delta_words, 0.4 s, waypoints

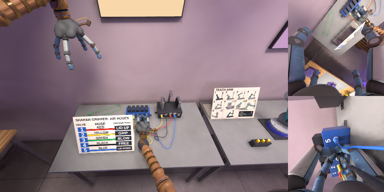R -13 907 660, -3 18 98, -77 62 -14, 3, tips 0 -9 173, 11 -6 174, 3 14 177, -9 0 174. L -359 307 632, 0 100 0, 100 0 4, 195, tips 0 110 179, 110 0 179, 0 -110 179, -110 0 179. Base. Camera 964, 0 70 72, 100 0 0

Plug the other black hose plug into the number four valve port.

R right 1 down 1 away 1 tipaway 0 close 3t500513491i474505481m497468477r526500481 L right 0 tipaway 0 B500500500
